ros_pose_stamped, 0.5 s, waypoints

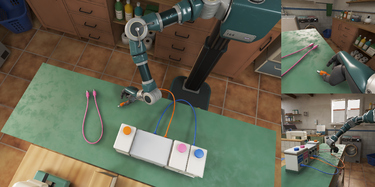R 472 -457 926, 39 -39 -84, -70 -72 0, 16, tips 15 25 124, 15 69 126, 6 44 74, -10 40 66, -21 39 60. Base. Camera 815 -252 1945, -37 -11 -92, -30 96 0
pose: {position: {x: 0.4716, y: -0.4570, z: 0.9260}, orientation: {x: 0.888, y: -0.361, z: 0.264, w: 0.110}}
gripper: {position: 0.0159}
thumb: {thumb_x: 0.0154, thumb_y: 0.0252, thumb_z: 0.1242}
index: {index_x: 0.0153, index_y: 0.0686, index_z: 0.1256}
middle: {middle_x: 0.0062, middle_y: 0.0437, middle_z: 0.0739}
ring: {ring_x: -0.0099, ring_y: 0.0405, ring_z: 0.0659}
little: {little_x: -0.0213, little_y: 0.0391, little_z: 0.0597}
base: {forward: 0.0000, left: 0.0000, turn_left: 0.000}

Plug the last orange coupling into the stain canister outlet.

pose: {position: {x: 0.4772, y: -0.4566, z: 0.8958}, orientation: {x: 0.891, y: -0.352, z: 0.266, w: 0.105}}
gripper: {position: 0.0153}
thumb: {thumb_x: 0.0152, thumb_y: 0.0253, thumb_z: 0.1242}
index: {index_x: 0.0152, index_y: 0.0679, index_z: 0.1255}
middle: {middle_x: 0.0061, middle_y: 0.0438, middle_z: 0.0741}
little: {little_x: -0.0209, little_y: 0.0397, little_z: 0.0585}
base: {forward: 0.0002, left: 0.0000, turn_left: 0.000}
